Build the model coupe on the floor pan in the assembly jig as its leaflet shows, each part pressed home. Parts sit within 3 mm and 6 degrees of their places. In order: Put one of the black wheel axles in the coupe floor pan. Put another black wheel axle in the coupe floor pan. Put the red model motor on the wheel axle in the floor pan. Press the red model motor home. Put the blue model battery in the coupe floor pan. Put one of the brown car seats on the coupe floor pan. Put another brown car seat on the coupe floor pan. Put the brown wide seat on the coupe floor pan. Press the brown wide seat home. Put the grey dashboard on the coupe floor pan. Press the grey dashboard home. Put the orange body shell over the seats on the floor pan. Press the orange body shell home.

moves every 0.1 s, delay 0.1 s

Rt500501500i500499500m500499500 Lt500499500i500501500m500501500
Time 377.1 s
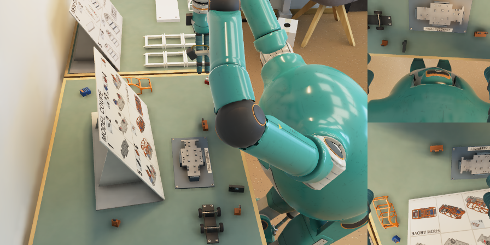C542 R513682530500600500508500400126t500425646i512574647m488574647e544642595 L522673476500600500493500600126t500575645i512426647m488426647e527638405

R496506503500493500500t500509500i500491500m500491500 L497504493500505500500t500491500i500509500m500509500
R490514507500481500500t500512500i500488500m500488500 L493512483500513500500t500488500i500512500m500512500
R485527513500467500500t500511500i500489500m500489500 L487524469500524500500t500489500i500511500m500511500
R483540520500455500500t500508499i500490499m500490499 L481536456500534500500t500491500i500511500m500511500
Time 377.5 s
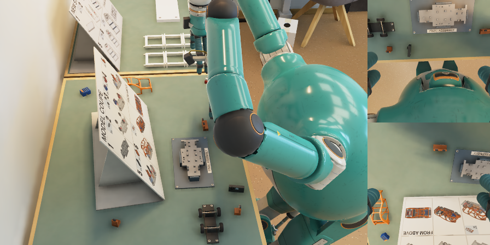C542 R510687532500600500528500404112t500435646i512564647m488564647e543644596 L520677471500600500507500600113t500566646i512436647m488436647e526641401

R486545526500448500500t500507500i500489500m500489500 L478548448500539500500t500493500i500511500m500511500e500545451
R491543530500446500500t500506500i500489500m500489500 L477556446499542500500t500494500i500511500m500511500e508547450
R496534532500446501500t500506500i500488500m500488500 L478559446499542500500t500494500i500511500m500511500e516546452
R499524533500447501500t500507500i500489500m500489500 L478559448500541500500t500494500i500504500m500504500
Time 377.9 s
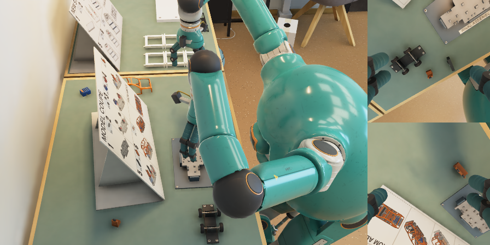C542 R505706544501600500587499451092t500443646i512552647m488552647e542655606 L510699448500600500562500578092t500557646i512448647m488448647e526660381

R501511534500447500500t500507500i500489500m500489500 L478555449500541500500t500493500i500504500m500504500
R503498536501447500500t500508500i500488500m500488500 L478549448500542500500i500500499m500500499
R505489533500452501500t500509500i500488500m500488500 L481538454500537500500t500495501i500508500m500508500
R505488526500461500500t500509500i500495500m500495500 L486526466500528501500t500500499i500502500m500502500
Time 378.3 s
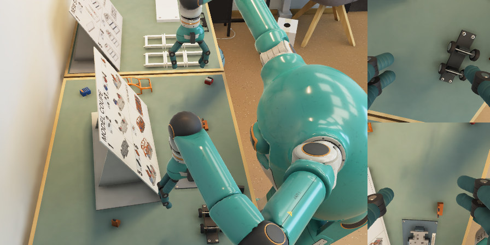C542 R506709559500600500596500529071t500451646i512539647m488539647e548666617 L500722425501600501596499528081t500550646i512452647m488452647e537677363

R503492517501475500500t500509500i500495500m500495500 L491514479499517501500t500499499
R501497507501489500500t500509500i500497500m500497500 L496505491499507500500t500486498i500509499m500509499
Rt500500499i500498500m500498500 Lt500498500i500499500m500499500
Rt500509498i500491498m500491498 L500500501i500498500m500498500
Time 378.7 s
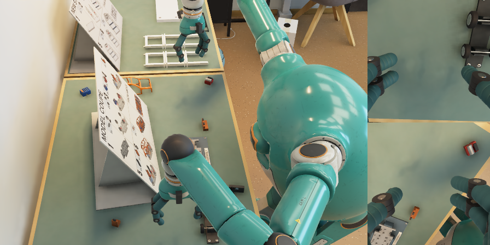C542 R507706565500600500582500557054t500461646i512533647m488533647e552670620 L497728417500600500600500507068t500544645i512458646m488458646e543680359

Rt500503500i500499500m500499500
Rt500505500
Rt500503500i500499500m500499500 B499500500
Rt500503500i500501500m500501500 B490499500
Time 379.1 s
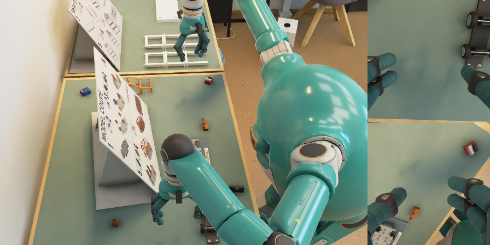C542 R507706565500600500582500557048t500466645i512530647m488530647e552670620 L497728418500600500600500507076t500547646i512455647m488455647e543680359

B476498500
R504498501 B462497500
B455496500
L502499500500500501500 B457496500
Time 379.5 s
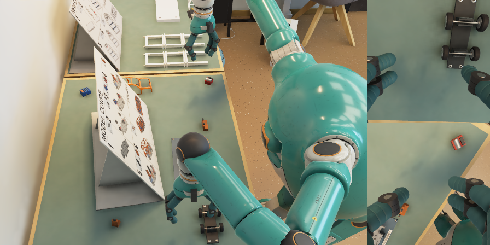C542 R518706567500600500582500557045t500468645i512530646m488530646e561670621 L508728420501600500600499507076t500547646i512454647m488454647e552680361

B468497500
B485499500
hold
hold
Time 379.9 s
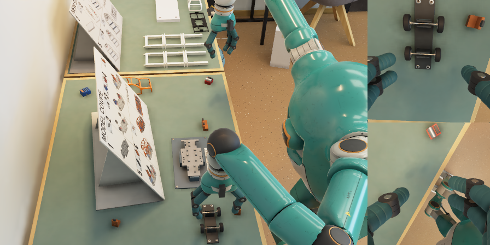C542 R531705569500600500582500557045t500468645i512530646m488530646e576670624 L521727422499600500600501507076t500547646i512454647m488454647e567680363

hold
hold
hold
L500500500
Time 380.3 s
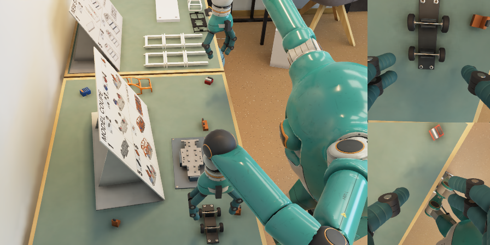C542 R530706569500600500582500557045t500468645i512530646m488530646e575670624 L520728421500600500600500507076t500547646i512454647m488454647e566680363

hold
hold
hold
L499509499
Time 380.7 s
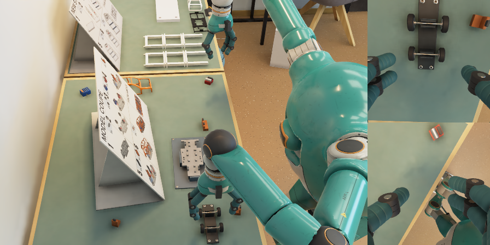C542 R530706569500600500582500557045t500468645i512530646m488530646e575670624 L520728421500600500600500507076t500547646i512454647m488454647e566680363

L498520498
L499527498
L499529498
L500525498
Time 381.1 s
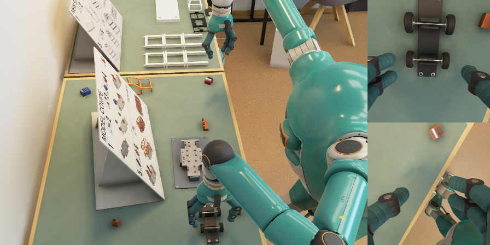C542 R530706569500600500582500557045t500468645i512530646m488530646e575670624 L519737421500600500600500507076t500547646i512454647m488454647e566683362

L500517500
L500509500
hold
hold
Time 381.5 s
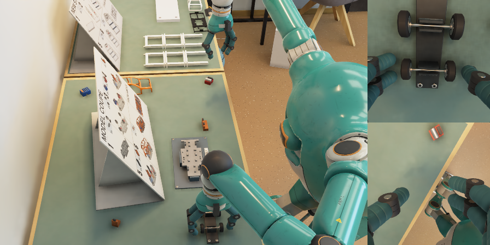C542 R530706569500600500582500557045t500468645i512530646m488530646e575670624 L519743420500600500600500507076t500547646i512454647m488454647e566686362

hold
Lt500492500i500508500m500508500
Lt500498500i500501500m500501500
Lt500495500i500504500m500504500
Lt500496500i500505500m500505500
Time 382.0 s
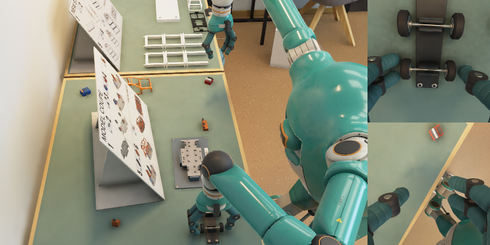C542 R530706569500600500582500557045t500468645i512530646m488530646e575670624 L519743420500600500600500507068t500543646i512458647m488458647e566686362

Li500505500m500505500
Lt500495500i500505500m500505500
Lt500499500i500501500m500501500
Lt500496500i500503500m500503500
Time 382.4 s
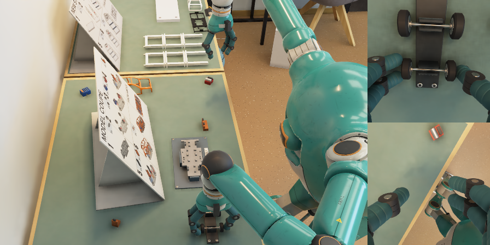C542 R530706569500600500582500557045t500468645i512530646m488530646e575670624 L519743420500600500600500507059t500539646i512462647m488462647e566686362

Lt500492499i500506499m500506499
Lt500490498i500508499m500508499
L500493500
L500482500t500491498i500508499m500508499
L499470504t500491499
L497461512
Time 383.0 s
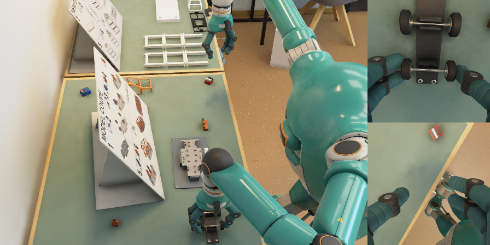C542 R530706569500600500582500557045t500468645i512530646m488530646e575670624 L519740420500600500600500507056t500537645i512464646m488464646e566685362

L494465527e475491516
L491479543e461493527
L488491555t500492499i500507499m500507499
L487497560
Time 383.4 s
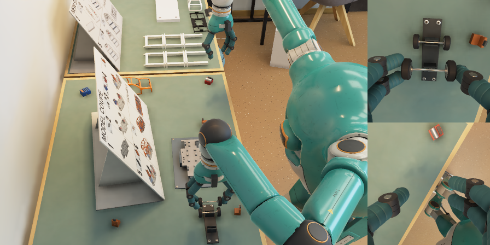C542 R530706569500600500582500557045t500468645i512530646m488530646e575670624 L517726432500600500600500507056t500537645i512464647m488464647e556681369

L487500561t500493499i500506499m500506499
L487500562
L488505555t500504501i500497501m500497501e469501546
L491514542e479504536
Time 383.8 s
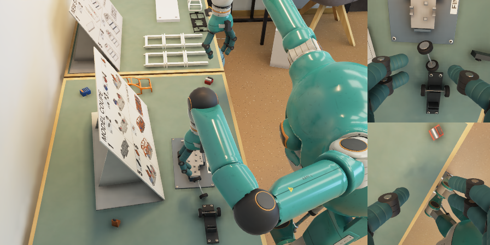C542 R530706569500600500582500557045t500468645i512530646m488530646e575670624 L511725459500600500600500507044t500530645i512469646m488469646e536682390

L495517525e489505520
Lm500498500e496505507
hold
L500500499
